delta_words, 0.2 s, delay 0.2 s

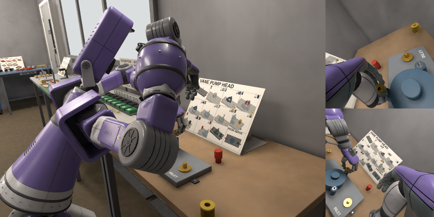R 52 195 720, 0 100 0, 60 0 80, 52, tips 15 13 124, 23 80 125, 6 81 125, -10 40 66. L 23 405 960, 1 100 0, -85 1 52, 19, tips 16 -31 124, 24 -65 125, 6 -66 125, -11 -43 56. Base. Camera 517, -2 30 95, 100 7 0

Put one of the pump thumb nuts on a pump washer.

R open 1t500499500i500500500r500500500 L left 1 down 7 away 1 tipaway 0 close 15t501486496i499506498m500508497r500500500
